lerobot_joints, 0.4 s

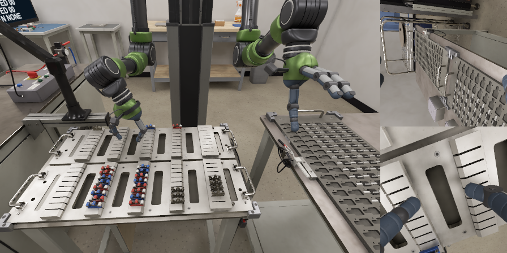R joints 10 0 103 32 -98 99, 470 -253 80, -1 -14 -99, -24 -96 14, 70, tips 0 -34 146, 12 31 147, -12 74 147. L joints 0 14 113 0 -106 0, 671 221 303, 88 0 -47, -47 0 -88, 126, tips 0 75 145, 12 -74 147, -12 -74 147. Torso joints 694. Base. Camera 987 -71 512, -79 6 -61, 6 100 2
{"right_j1.pos": 10.4, "right_j2.pos": -0.1, "right_j3.pos": 103.4, "right_j4.pos": 32.2, "right_j5.pos": -98.3, "right_j6.pos": 99.1, "right_grip.pos": 55, "right_thumb_x.pos": 0.0, "right_thumb_y.pos": -34.4, "right_thumb_z.pos": 146.0, "right_index_x.pos": 11.5, "right_index_y.pos": 31.0, "right_index_z.pos": 146.5, "right_middle_x.pos": -11.5, "right_middle_y.pos": 73.7, "right_middle_z.pos": 146.7, "left_j1.pos": 0.0, "left_j2.pos": 14.4, "left_j3.pos": 113.3, "left_j4.pos": 0.2, "left_j5.pos": -105.5, "left_j6.pos": 0.2, "left_grip.pos": 100, "left_thumb_x.pos": 0.0, "left_thumb_y.pos": 75.2, "left_thumb_z.pos": 145.4, "left_index_x.pos": 11.5, "left_index_y.pos": -74.0, "left_index_z.pos": 146.6, "left_middle_x.pos": -11.5, "left_middle_y.pos": -74.0, "left_middle_z.pos": 146.6, "t1.pos": 693.6, "forward.pos": 0.0, "left.pos": 0.0, "turn_left.pos": 0.0}

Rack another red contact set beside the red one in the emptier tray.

{"right_j1.pos": 13.7, "right_j2.pos": 13.7, "right_j3.pos": 86.3, "right_j4.pos": 32.1, "right_j5.pos": -97.1, "right_j6.pos": 94.3, "right_grip.pos": 55, "right_thumb_x.pos": 0.0, "right_thumb_y.pos": -35.0, "right_thumb_z.pos": 145.9, "right_index_x.pos": 11.5, "right_index_y.pos": 31.5, "right_index_z.pos": 146.7, "right_middle_x.pos": -11.5, "right_middle_y.pos": 73.6, "right_middle_z.pos": 146.8, "left_j1.pos": 0.0, "left_j2.pos": 14.3, "left_j3.pos": 113.4, "left_j4.pos": 0.2, "left_j5.pos": -105.5, "left_j6.pos": 0.2, "left_grip.pos": 100, "left_thumb_x.pos": 0.0, "left_thumb_y.pos": 75.2, "left_thumb_z.pos": 145.4, "left_index_x.pos": 11.5, "left_index_y.pos": -74.1, "left_index_z.pos": 146.5, "left_middle_x.pos": -11.5, "left_middle_y.pos": -74.1, "left_middle_z.pos": 146.5, "t1.pos": 693.6, "forward.pos": 0.1, "left.pos": 0.0, "turn_left.pos": 0.0}
